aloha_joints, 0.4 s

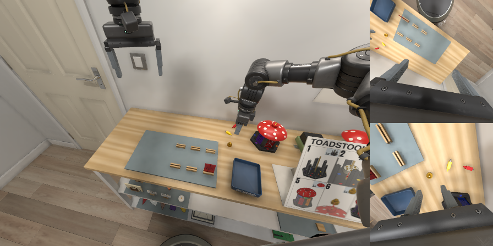R joints 107 37 -121 91 -69 13 -97, 563 -330 137, 0 0 -100, 87 -50 0, 46. L joints 139 -5 -125 63 -84 60 145, 549 72 452, 0 0 -100, 0 100 0, 110. Torso joints 730. Base. Camera 131 -10 630, 71 -9 -70, -13 -99 0
[2.418, -0.091, -2.190, 1.096, -1.471, 1.045, 2.526, 1.00, 1.870, 0.640, -2.113, 1.596, -1.203, 0.228, -1.685, 0.42, 0.730, 0.000, 0.000, 0.000]

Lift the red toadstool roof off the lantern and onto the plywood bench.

[2.417, -0.092, -2.193, 1.094, -1.471, 1.047, 2.524, 1.00, 1.983, 0.766, -2.126, 1.505, -1.325, 0.310, -1.675, 0.42, 0.730, 0.000, 0.000, 0.000]
